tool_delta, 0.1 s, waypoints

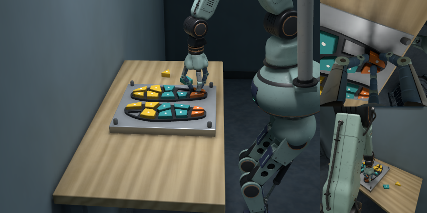R 119 725 1510, 1 100 0, 94 -1 -35, 28, tips 0 -21 144, 20 12 145, -19 11 145. Base. Camera 784, -2 47 88, 100 4 0

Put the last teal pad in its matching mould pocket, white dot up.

R501500494500500500504t500498501i501501500m498502501 B500501500
